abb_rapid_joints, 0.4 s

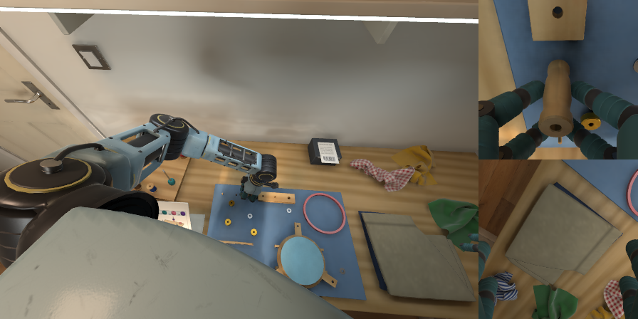R joints 86 94 -88 113 90 -88 -41, 378 -441 332, 0 0 -100, 50 87 1, 112, tips 19 -66 131, 19 66 131, -19 66 131, -19 -66 131. L joints 55 26 -100 83 59 -79 90, 384 148 51, -10 24 -97, -92 -39 0, 20, tips 18 18 131, 19 -19 131, -19 -10 131, -19 10 131. Torso joints 854. Base. Head 29 57. Camera 114 32 761, 47 26 -84, 48 -88 0
T_ROB_R: MoveAbsJ [85.7,94.4,-87.5,113.2,89.7,-87.9,-41.4], vmax, fine, tool0;
T_ROB_R: g_MoveTo 111.7;
T_ROB_R: Set_thumb [18.6,-65.9,131.1];
T_ROB_R: Set_index [18.6,65.7,131.2];
T_ROB_R: Set_middle [-18.6,65.7,131.2];
T_ROB_R: Set_ring [-18.6,-65.7,131.2];
T_ROB_L: MoveAbsJ [55.2,26.3,-99.6,83.4,58.8,-78.7,90.1], vmax, fine, tool0;
T_ROB_L: g_MoveTo 20.0;
T_ROB_L: Set_thumb [18.4,17.5,131.4];
T_ROB_L: Set_index [18.6,-18.7,131.3];
T_ROB_L: Set_middle [-18.6,-9.9,130.8];
T_ROB_L: Set_ring [-18.6,9.9,130.8];
Set_torso [854.4];
Set_base [0.0,0.0,0.0];
Set_head [28.6,57.3];

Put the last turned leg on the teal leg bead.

T_ROB_L: MoveAbsJ [55.2,26.3,-99.6,83.5,58.8,-78.7,90.1], vmax, fine, tool0;
T_ROB_L: g_MoveTo 3.9;
T_ROB_L: Set_thumb [18.4,13.5,130.0];
T_ROB_L: Set_index [18.6,-13.6,129.8];
T_ROB_L: Set_middle [-18.6,-4.3,129.3];
T_ROB_L: Set_ring [-18.6,4.8,129.3];
Set_base [-0.1,0.0,0.0];
Set_head [28.6,57.2];
